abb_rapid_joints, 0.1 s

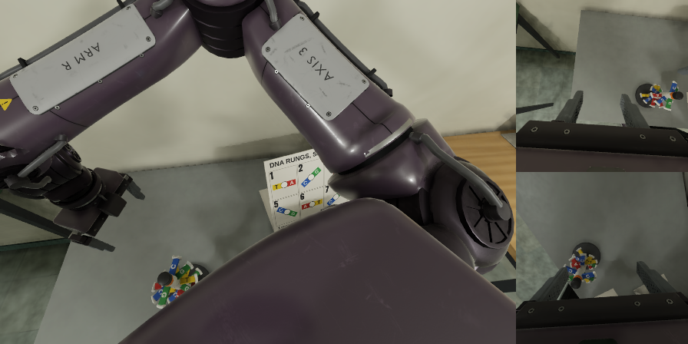R joints 115 -4 -109 90 -70 25 -35, 423 88 350, 1 0 -100, 63 -78 1, 110. L joints 110 97 -85 126 -84 12 -87, 412 358 439, 40 -23 -89, -50 -87 0, 60. Torso joints 868. Base. Head -38 56. Camera 111 -40 786, 44 -35 -83, -62 -79 0
T_ROB_R: MoveAbsJ [115.4,-3.7,-108.9,90.0,-69.5,24.7,-35.0], vmax, fine, tool0;
T_ROB_R: g_MoveTo 110.0;
T_ROB_L: MoveAbsJ [110.1,97.4,-85.1,126.3,-84.1,12.2,-87.4], vmax, fine, tool0;
T_ROB_L: g_MoveTo 59.6;
Set_torso [867.7];
Set_base [0.0,0.0,0.0];
Set_head [-38.0,56.1];

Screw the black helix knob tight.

Stop;
